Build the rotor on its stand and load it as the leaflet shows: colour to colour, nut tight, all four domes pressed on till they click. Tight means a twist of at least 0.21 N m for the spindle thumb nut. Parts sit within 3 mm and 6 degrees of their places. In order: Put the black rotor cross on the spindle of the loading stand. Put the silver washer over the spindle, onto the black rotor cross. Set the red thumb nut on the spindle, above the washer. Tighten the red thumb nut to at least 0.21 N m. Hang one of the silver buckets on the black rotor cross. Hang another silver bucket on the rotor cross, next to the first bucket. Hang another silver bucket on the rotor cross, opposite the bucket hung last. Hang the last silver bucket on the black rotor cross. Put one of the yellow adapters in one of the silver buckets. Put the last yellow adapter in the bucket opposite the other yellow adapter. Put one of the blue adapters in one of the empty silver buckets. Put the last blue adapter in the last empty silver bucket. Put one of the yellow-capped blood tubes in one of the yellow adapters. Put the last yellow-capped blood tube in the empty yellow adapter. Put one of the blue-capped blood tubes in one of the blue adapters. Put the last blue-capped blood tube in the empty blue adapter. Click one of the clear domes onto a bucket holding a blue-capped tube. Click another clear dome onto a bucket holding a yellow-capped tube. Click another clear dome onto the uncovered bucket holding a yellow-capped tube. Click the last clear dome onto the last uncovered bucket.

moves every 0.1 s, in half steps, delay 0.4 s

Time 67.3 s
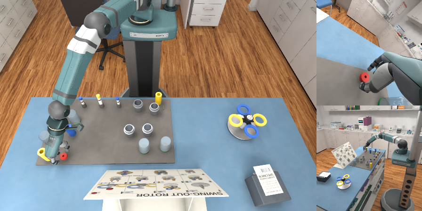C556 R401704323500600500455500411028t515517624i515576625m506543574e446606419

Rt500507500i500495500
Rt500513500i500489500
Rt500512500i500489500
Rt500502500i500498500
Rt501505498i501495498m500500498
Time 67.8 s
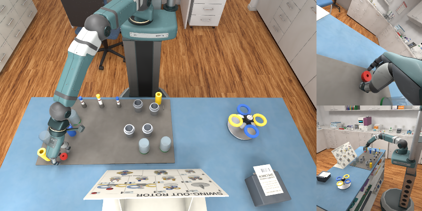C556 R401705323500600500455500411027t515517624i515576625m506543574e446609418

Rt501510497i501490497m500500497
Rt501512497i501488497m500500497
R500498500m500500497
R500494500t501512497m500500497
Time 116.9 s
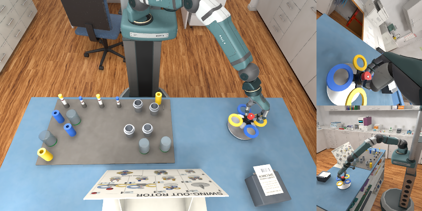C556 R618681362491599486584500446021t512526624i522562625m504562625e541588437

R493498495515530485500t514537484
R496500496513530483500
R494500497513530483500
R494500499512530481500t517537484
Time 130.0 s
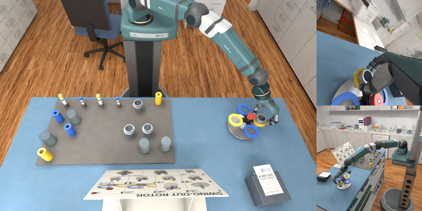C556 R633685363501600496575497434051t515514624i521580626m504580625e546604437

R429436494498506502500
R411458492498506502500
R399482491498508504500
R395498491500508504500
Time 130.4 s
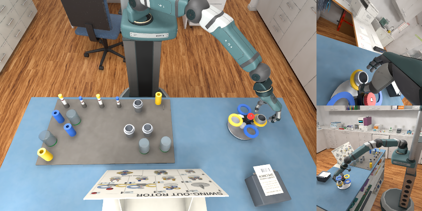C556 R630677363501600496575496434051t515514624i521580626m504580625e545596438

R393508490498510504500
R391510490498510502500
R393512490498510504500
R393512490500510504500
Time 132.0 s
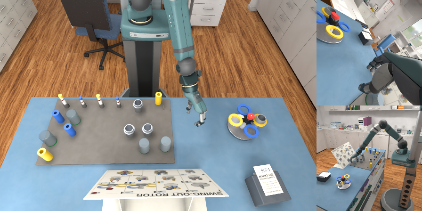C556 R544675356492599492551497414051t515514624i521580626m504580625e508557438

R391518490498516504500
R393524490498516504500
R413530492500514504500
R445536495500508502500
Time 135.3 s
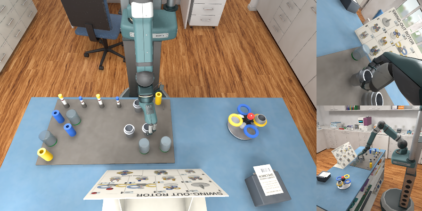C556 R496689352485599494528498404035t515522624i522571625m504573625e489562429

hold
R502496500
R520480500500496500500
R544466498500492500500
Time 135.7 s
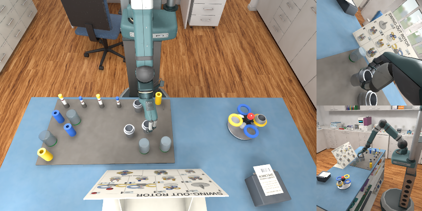C556 R496684353485599494528498404035t515522624i521571625m504572625e489559432

R572468500500486500500
R594478500498482500500
R606486498498480500500
R608490498500480500500
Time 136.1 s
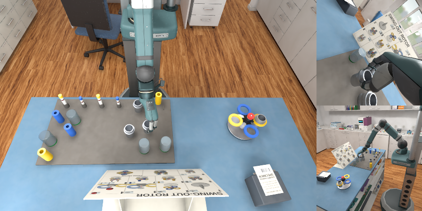C556 R498682352485599494529498404035t515522624i521570625m504572625e489558433

R608490498500480500500
R610490498500480500500
R610490500498482498500
R608492500498482498500
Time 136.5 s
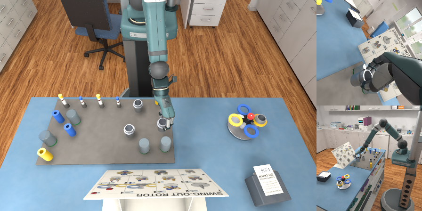C556 R516677352486599491541498409035t515522624i521570625m504572625e497556435

R608492500498482498500
R610492500500482500500
R608492500500484500500
R608492500498484498500
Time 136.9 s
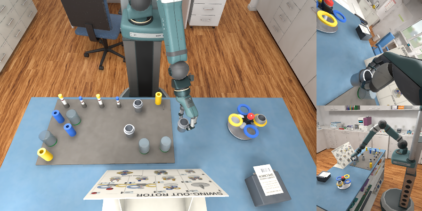C556 R539675351487599489554498416035t515522624i521570625m504572625e506559435

R608490500498484498500
R608490500498486498500
R608492500500486498500
R608492500500486498500
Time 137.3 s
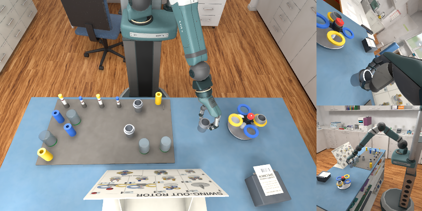C556 R562674350488598487565498424035t515522624i521570625m504572625e515564435

R606492498498486498500
R606492498498486498500
R600494499498488498500
R590498500498490498500
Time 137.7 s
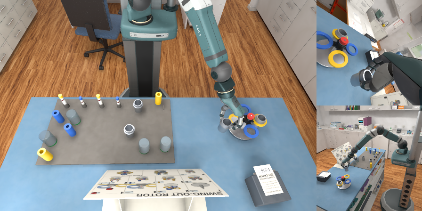C556 R585672349491598485573497431034t515522624i521570625m504572625e525571434

R564508500500492498500
R538514501
R518510500
R504502502
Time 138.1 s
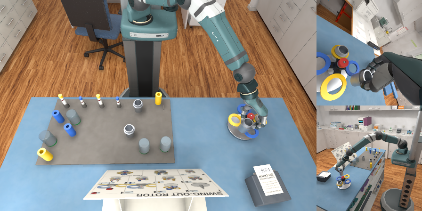C556 R608670348492598484579496439034t515522624i521570625m504572625e535584434

hold
hold
R500504500
R500510500
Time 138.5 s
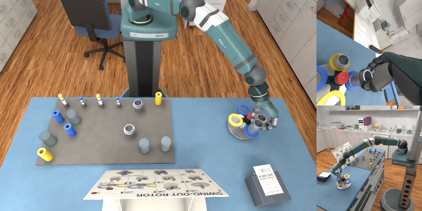C556 R618673348493598484581496442034t515522624i521570625m504572625e539594433

R500512500
R500510500
R498506500
hold
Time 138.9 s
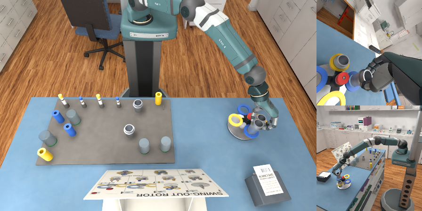C556 R618673348493598483581495442034t515522624i521570625m504572625e539594433

hold
hold
R500524500
R500546500
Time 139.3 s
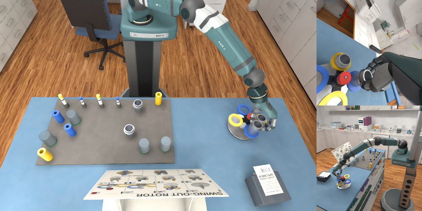C556 R618675348494598483581495442034t515522624i521570625m504572625e539595433

R500550500
R500538500
R500518500
hold
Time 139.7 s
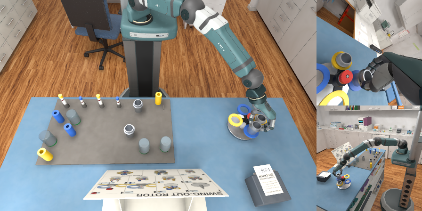C556 R618679348493598483581496442034t515522624i521570625m504572625e540596433

hold
hold
R498500500t500507499i499495499m501497499
Rt500501500i500499500m500499500
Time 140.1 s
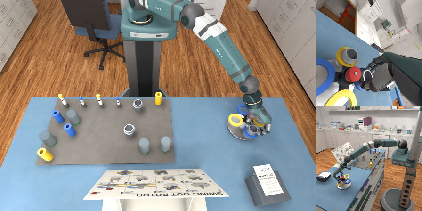C556 R618685348494598483581495442034t515522624i521570625m504572625e540602432

Rt500498500i500502500m500502500
R500498500t500496500i500504500m500505500
Rt500493500i500509500m500508500
Rm500506500
Rt500497500m500503500
Ri500501500
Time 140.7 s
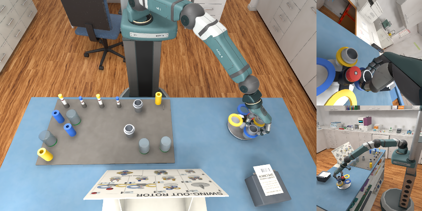C556 R618685348494598483581495442038t515520624i521572625m504574625e540602432

R496484500
R490454503
R473438508500502500500
R449440515502506500500
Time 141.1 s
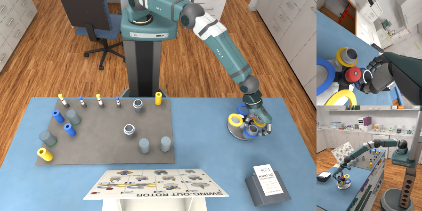C556 R618685348494598483581495442051t515514624i521580625m504580625e540602432

R431454518504510500500
R418472521504512500500
R406488525504512500500
R398500527504514498500
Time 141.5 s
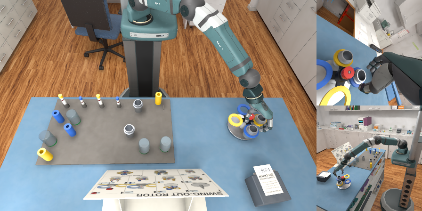C556 R614676349494598483580495441051t515514624i521580625m504580625e538593433

R394508528504516498500
R394512528506516499500
R394512526506516499500
R394512526504518500500
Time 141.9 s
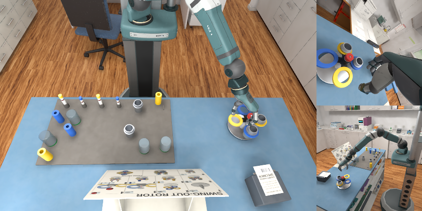C556 R595671355494599486575495434051t515514624i521580625m504580625e530574437

R392512528504518498500
R392512528504520498500
R392512526506520499500
R392512526506520499500
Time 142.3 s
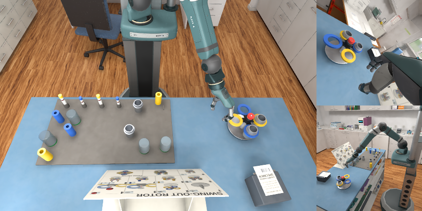C556 R573673361494599489566496425051t515514624i521580625m504580625e520562440

R394512526504522498500
R392512526504522498500
R392512526504524498500
R392512526504524498500
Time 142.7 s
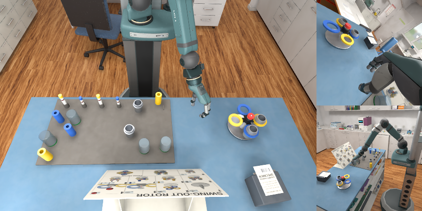C556 R550675368495600493554497416051t515514624i521580625m504580625e511555442

R390512526504526498500
R390512526502528498500
R390512526502528498500
R390512526502528498500
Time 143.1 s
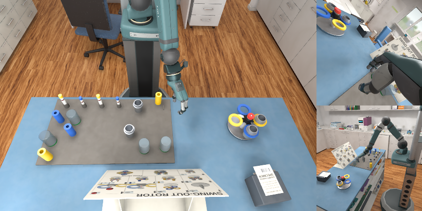C556 R528678375496600496538498408051t515514624i521580625m504580625e502550444

R390514528504530498500
R390516528504530498500
R408520522502526498500
R437528514500518500500
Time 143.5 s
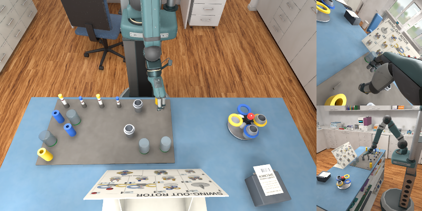C556 R506681381498600498518498402051t515514624i521580625m504580625e493548445

R465526507500510500500
R482514502
hold
hold
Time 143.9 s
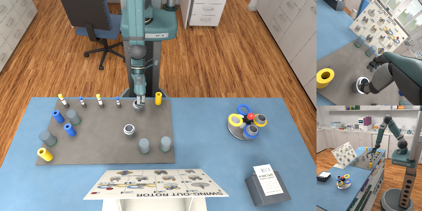C556 R486684387500600500498500400051t515514624i521580625m504580625e484548444

hold
hold
R500512500
R500524500
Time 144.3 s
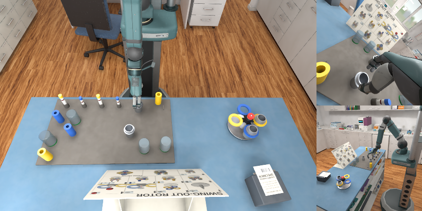C556 R483687388500600500495500400051t515514624i521580625m504580625e482550441

R500526498
R498522498
R498512502
hold
R500500500
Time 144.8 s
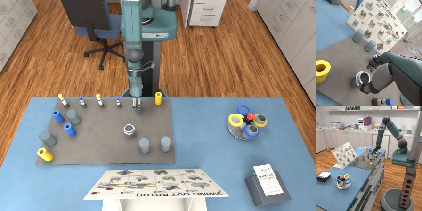C556 R483690388500600500495500400051t515514624i521580625m504580625e481552439

hold
Rt500506500i500494500m500494500
Rt500502500i500499500m500499500
Rt500507500i500496500m500498500
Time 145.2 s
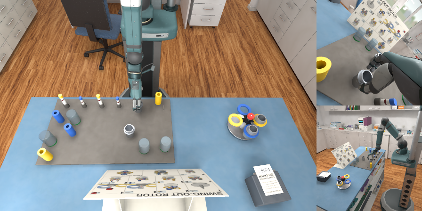C556 R483693388500600500495500400051t515514624i521580625m504580625e481554436

Rt500504500i500495500m500495500
Rt500504500m500495500
Rt500504500i500495500m500495500
Rt500499500i500499500m500495500
R500498500t500503499i500497499m500499499
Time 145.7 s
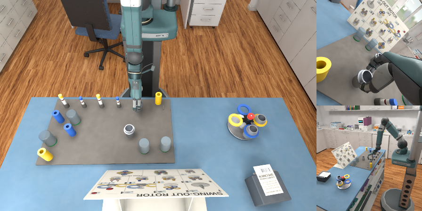C556 R483693387500600500495500400045t515518624i521577625m504578625e481554436

R500494500t501510498i499493498m500499499
R500482500t501517497i499490498m500498499
R500468500t501516497m500496499
R500460500t501516497i500489498
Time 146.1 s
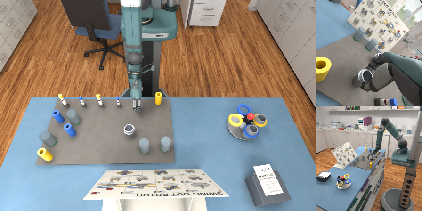C556 R483693387500600500495500400038t515520625i521572626m504571625e481554436

R500462500m501495499
R500476500
hold
hold
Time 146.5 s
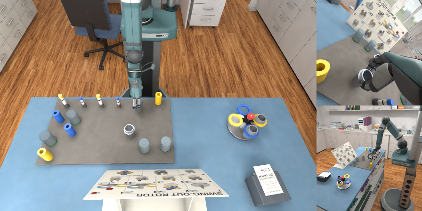C556 R483689387500600500495500400035t515522624i521572625m504572625e481551439

R500500500
R504496500500498500500
R520482498500494500500
R542468498500488500500
